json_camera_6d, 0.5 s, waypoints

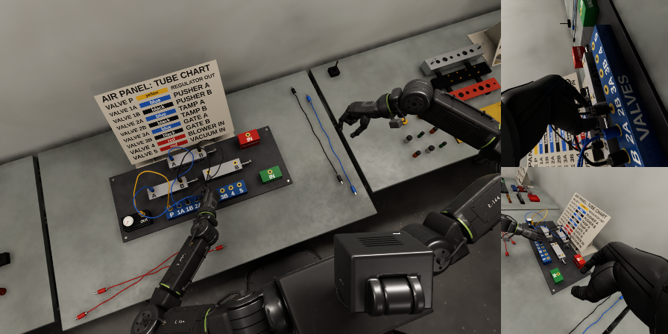R 280 -105 932, -24 64 73, -82 -53 20, 15, tips 13 20 105, 13 58 105, 6 37 62, -8 34 55, -18 33 50. L -168 97 1174, -54 -26 80, -64 74 -19, 12, tips 13 -22 104, 13 -56 105, 5 -37 62, -8 -34 55, -18 -33 50. Base. Camera 1220, -1 -35 -94
{"right": {"position": [0.280, -0.105, 0.932], "rotation": [-0.519, 0.555, -0.651, -0.822, -0.533, 0.201], "gripper": 0.015, "thumb": [0.013, 0.020, 0.105], "index": [0.013, 0.058, 0.105], "middle": [0.006, 0.037, 0.062], "ring": [-0.008, 0.034, 0.055], "little": [-0.018, 0.033, 0.050]}, "left": {"position": [-0.168, 0.097, 1.174], "rotation": [0.547, 0.619, 0.564, -0.643, 0.742, -0.190], "gripper": 0.012, "thumb": [0.013, -0.022, 0.104], "index": [0.013, -0.056, 0.105], "middle": [0.005, -0.037, 0.062], "ring": [-0.008, -0.034, 0.055], "little": [-0.018, -0.033, 0.050]}, "base": [0.000, 0.000, 0.000]}

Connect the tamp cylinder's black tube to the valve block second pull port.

{"right": {"position": [0.280, -0.105, 0.932], "rotation": [-0.519, 0.554, -0.651, -0.822, -0.533, 0.201], "gripper": 0.014, "thumb": [0.013, 0.021, 0.105], "index": [0.013, 0.058, 0.105], "middle": [0.005, 0.037, 0.062], "ring": [-0.008, 0.034, 0.055], "little": [-0.018, 0.033, 0.050]}, "left": {"position": [-0.169, 0.096, 1.173], "rotation": [0.547, 0.619, 0.564, -0.643, 0.742, -0.190], "gripper": 0.002, "thumb": [0.013, -0.029, 0.105], "index": [0.013, -0.049, 0.106], "middle": [0.005, -0.037, 0.063], "ring": [-0.008, -0.034, 0.056], "little": [-0.018, -0.033, 0.051]}, "base": [0.000, 0.000, 0.000]}
